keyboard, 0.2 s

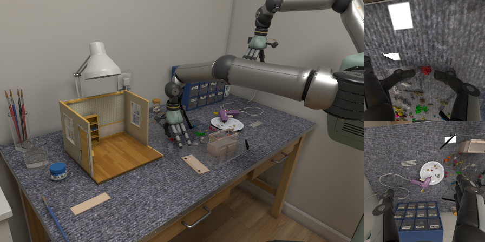R 374 237 1240, 0 100 0, -72 0 -70, 126, tips 0 -75 145, 23 74 147, 0 74 147, -23 74 147. L 2 560 1038, 5 100 -6, -56 8 83, 34, tips 0 27 129, 23 -103 129, 0 -25 130, -23 -103 129. Camera 573, 3 41 91, 100 -8 0

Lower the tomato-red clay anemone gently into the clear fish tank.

L> f4
